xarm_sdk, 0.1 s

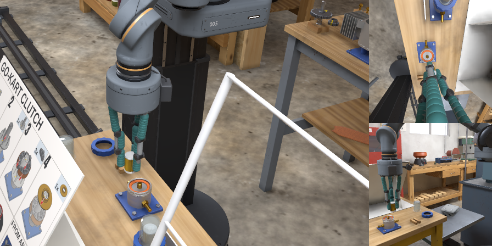R 440 -398 99, -1 0 -100, 63 -78 -1, 24. Camera 1233 -810 772, -70 47 -54, 51 85 8
arm.set_servo_cartesian([440.3, -397.6, 98.6, -179.7, 0.2, 38.7])
arm.set_gripper_position(159)

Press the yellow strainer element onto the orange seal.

arm.set_servo_cartesian([464.7, -391.2, 96.6, -179.9, 0.1, 38.7])
arm.set_gripper_position(128)
